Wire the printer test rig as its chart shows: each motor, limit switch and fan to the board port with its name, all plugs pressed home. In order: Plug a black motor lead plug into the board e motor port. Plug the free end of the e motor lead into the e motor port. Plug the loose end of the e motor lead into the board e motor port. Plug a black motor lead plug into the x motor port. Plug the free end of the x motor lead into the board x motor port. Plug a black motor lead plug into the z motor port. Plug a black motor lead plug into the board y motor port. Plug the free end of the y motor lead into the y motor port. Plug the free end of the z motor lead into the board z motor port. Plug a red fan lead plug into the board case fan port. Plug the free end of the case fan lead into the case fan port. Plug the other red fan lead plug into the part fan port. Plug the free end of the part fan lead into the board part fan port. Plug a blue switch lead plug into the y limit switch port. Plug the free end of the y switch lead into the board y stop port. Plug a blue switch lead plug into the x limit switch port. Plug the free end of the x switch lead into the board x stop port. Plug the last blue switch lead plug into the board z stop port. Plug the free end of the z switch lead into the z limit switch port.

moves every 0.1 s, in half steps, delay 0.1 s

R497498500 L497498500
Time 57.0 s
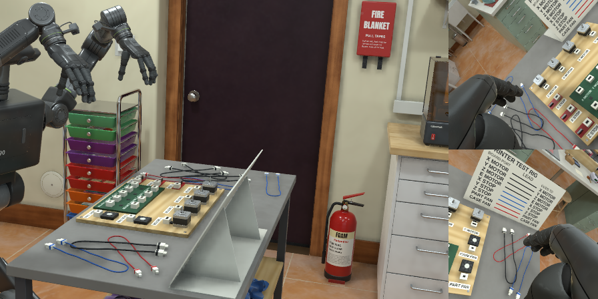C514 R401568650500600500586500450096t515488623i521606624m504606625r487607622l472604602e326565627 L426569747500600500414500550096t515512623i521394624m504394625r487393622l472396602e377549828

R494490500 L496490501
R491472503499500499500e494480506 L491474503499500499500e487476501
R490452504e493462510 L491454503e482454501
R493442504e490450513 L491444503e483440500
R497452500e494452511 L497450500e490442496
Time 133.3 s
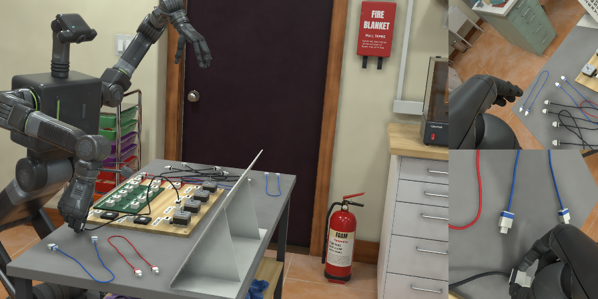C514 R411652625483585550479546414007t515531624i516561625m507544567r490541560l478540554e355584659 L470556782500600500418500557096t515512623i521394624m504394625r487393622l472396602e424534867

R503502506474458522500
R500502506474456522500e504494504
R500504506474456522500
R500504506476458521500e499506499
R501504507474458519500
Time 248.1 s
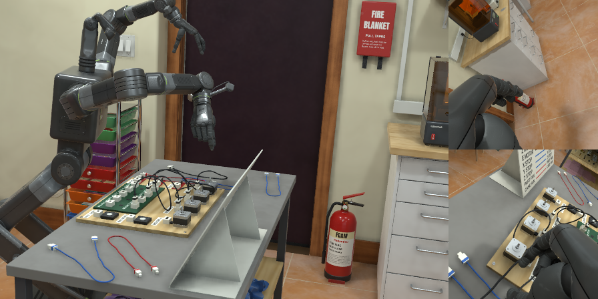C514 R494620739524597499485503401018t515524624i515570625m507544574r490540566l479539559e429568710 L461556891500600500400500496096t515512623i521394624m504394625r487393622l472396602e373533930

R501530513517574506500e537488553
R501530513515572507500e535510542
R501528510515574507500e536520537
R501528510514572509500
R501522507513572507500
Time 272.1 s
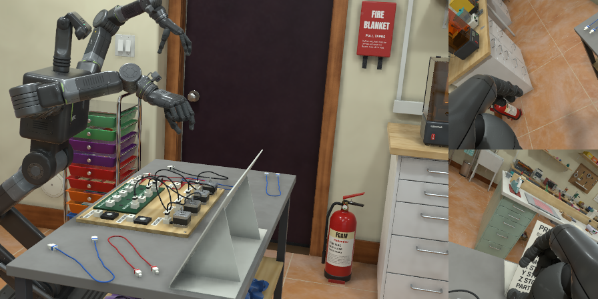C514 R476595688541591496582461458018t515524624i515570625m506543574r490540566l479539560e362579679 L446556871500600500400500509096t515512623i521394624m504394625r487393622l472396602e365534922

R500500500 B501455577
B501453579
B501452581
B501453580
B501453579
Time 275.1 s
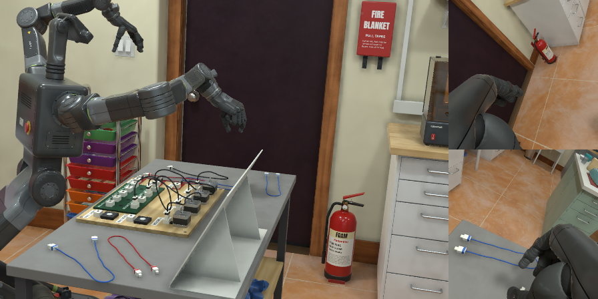C514 R510609755513597520595494468015t515526625i515569625m506543574r490540566l479539559e454573678 L400556871500600500415500447096t515512623i521394624m504394625r487393622l472396602e304534862

R420546544504554530500
R420546544502556528500
R423544541502556528500
R427544537502558528500e517490570
R429542536502560531500e510480568
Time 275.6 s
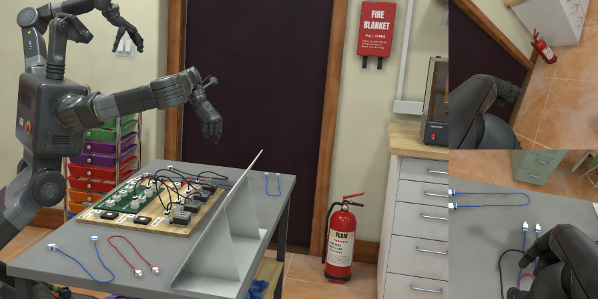C514 R491621766499598521568517428016t515525625i515569625m506543574r490540566l478539560e460569695 L400556871500600500415500447096t515512623i521394624m504394625r487393622l472396602e304534862

R434538533502560531500e507484562
R437534533501560533500e505486557
R443534530499560534500e505496548
R449530527499562537500e506506541
R453530523501562541500
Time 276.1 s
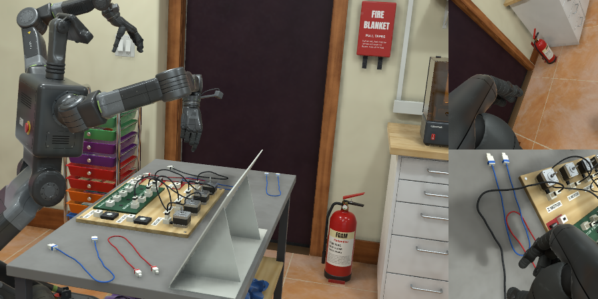C514 R474631775485595527516529406016t515525625i515569625m506543574r490540566l478539560e462566710 L400556871500600500415500447096t515512623i521394624m504394625r487393622l472396602e304534862

R459528521501558544500
R464528518501554547500
R469528514502554551500
R476530512503548555500
R481532510505544559500
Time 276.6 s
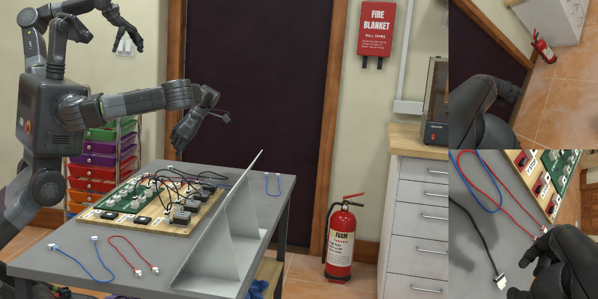C514 R464638780465585539458523412016t515525625i515569625m506543574r490540566l478539560e465575714 L400556871500600500415500447096t515512623i521394624m504394625r487393622l472396602e304534862

R487532504505534557500
R494532500506526550500
R496526499505516537500
R497518497504510524500
R499506499503504511500
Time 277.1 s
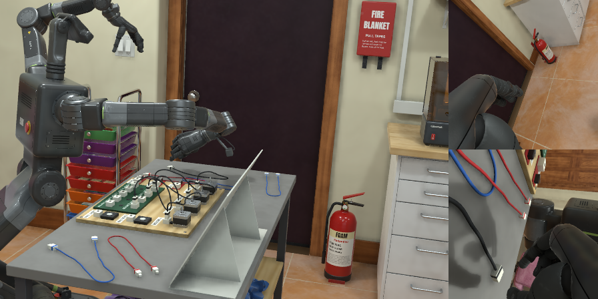C514 R461644782445565552433503426016t515525625i515569625m506543574r490540566l478539560e468590713 L400556871500600500415500447096t515512623i521394624m504394625r487393622l472396602e304534863

R499502499
hold
hold
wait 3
R499498496
hold
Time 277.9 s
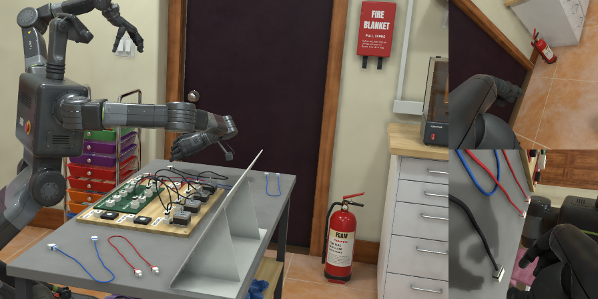C514 R461646782443562554432500427016t515525625i515569625m506543574r490540566l478539560e468592713 L400556871500600500415500447096t515512623i521394624m504394625r487393622l472396602e304534863

hold
hold
R493508501
R486520505
R480530505
R483532505e501510507
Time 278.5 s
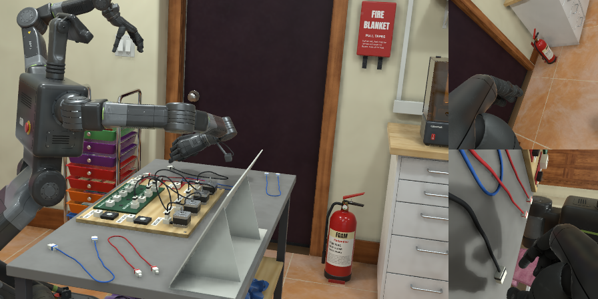C514 R460648782442562554432500427016t515525625i515569625m506543574r490540566l478539560e468593713 L400556871500600500415500447096t515512623i521394624m504394625r487393622l472396602e304534862

R489528503e501510507
R493520501e501506507
R497508500501498501500
R499502499
hold
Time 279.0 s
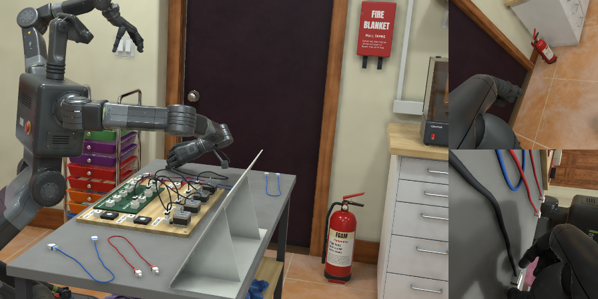C514 R458654783442561554432500427016t515525625i515569625m506543574r490540566l478539560e468595715 L400556871500600500415500447096t515512623i521394624m504394625r487393622l472396602e304534862

Rt501504500i500497500
Rt500507500i500495500
Ri500494500
Rt501506500i501494500
Rt501505500i501493500
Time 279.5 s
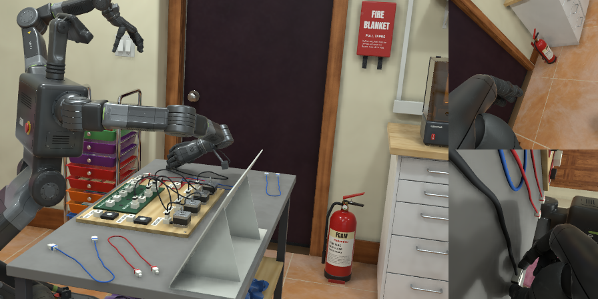C514 R457654783442561554432500426008t514531625i515565626m506543574r490540566l478539560e468595715 L400556871500600500415500447096t515512623i521394624m504394625r487393622l472396602e304534862

Rt501505500i501493500
R500498500t501503499i501494499
R500486500t501510497i502488496m500500498r500500498l501500498
R500468500t502517494i503482493m500500497r500500497
R499438499l501500497
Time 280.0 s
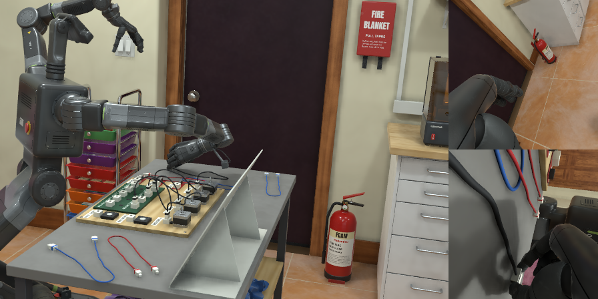C514 R458652783442561554432500426005t515532625i515562626m506543573r490540566l479539559e468595715 L400556871500600500415500447096t515512623i521394624m504394625r487393622l472396602e304534862

R499418499t501512496i501490497m500500497r500500497
R497404500t501509497i501492498m500500497r500500497l501500497
R497402500m500500497r500500497
R496402499m500500497r500500497l500500498e494452494
R497400500500500500500m500500497r500500497l500500498
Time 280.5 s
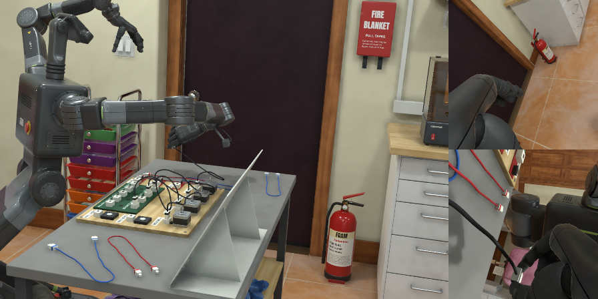C514 R457631783442561554432500426005t515533624i515562626m506544569r490540561l479539555e467587711 L400556871500600500415500447096t515512623i521394624m504394625r487393622l472396602e304534862

R499402499
R500404500m500500497r500501497l500501498
R499420499
R499442499m500500497
R499470499i502490497m500501498r499501499l500501499
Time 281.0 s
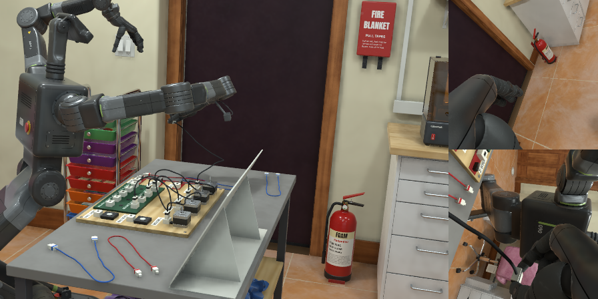C514 R457609783442561554432500427005t515533624i515562626m507544565r490541557l479540552e466576711 L400556871500600500415500447096t515512623i521394624m504394625r487393622l472396602e304534863

Ri502491497
Rr499501499l500501499
Ri501491497r500502499
hold
B500501497
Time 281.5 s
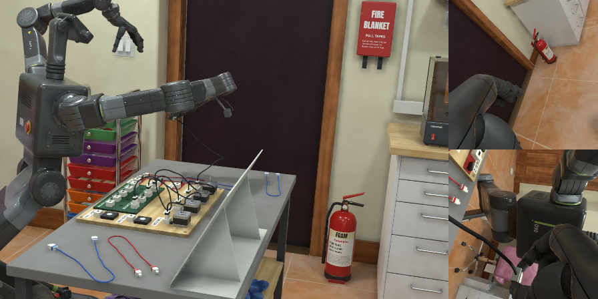C514 R457606783442561554432500426006t515533624i516562626m507545563r490542556l478541551e465575711 L400556871500600500415500447096t515512623i521394624m504394625r487393622l472396602e304534863

B500505489
B500511478
B500518466
B500523454
B500528444
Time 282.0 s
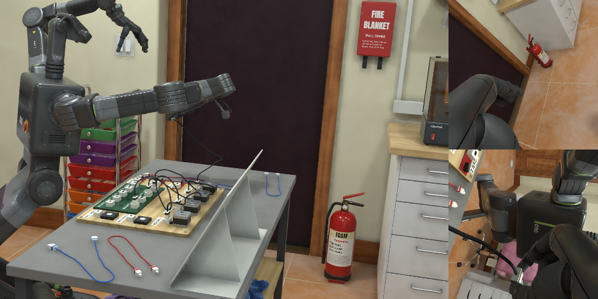C514 R456606779446561558427500432006t515533624i515562626m507545563r490543556l478541551e460575708 L405556871500600500411500454096t515512623i521394624m504394625r487393622l472396602e308534868

B501531435
B501535429
B502538423
B502540419
B502539419
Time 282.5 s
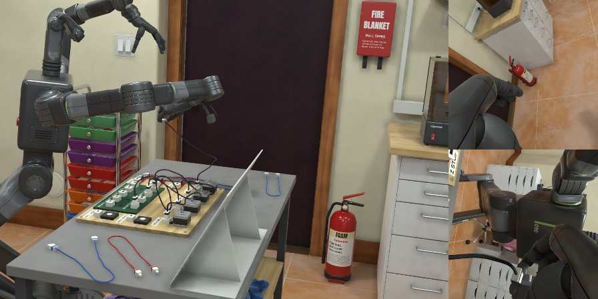C514 R449606768462561569412500452006t515533624i515562626m507545563r490543556l478541551e437575698 L423556869500600500403500477096t515512623i521394624m504394625r487393622l472396602e327534890

B501540419
B501538423
B502537425
B502534430
B501529440
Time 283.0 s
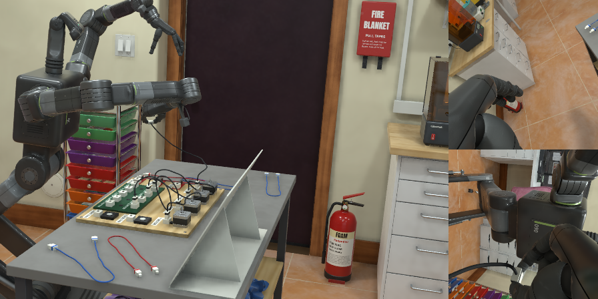C514 R439606758483561577402500479006t515533624i515562626m507545563r490543556l478541551e407575694 L442556862500600500400500506096t515512623i521394624m504394625r487393622l472396602e356534909

B500524450
B500520460
B500514471
B500508483
hold
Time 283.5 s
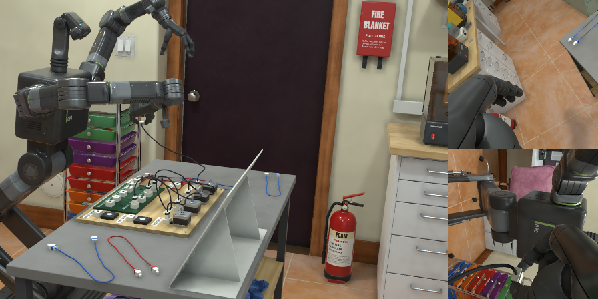C514 R432606753495561579400500494006t515533624i515562626m507545563r490543556l478541551e389575695 L451556857500600500402500521096t515512623i521394624m504394625r487393622l472396602e376533916

hold
hold
hold
hold
hold
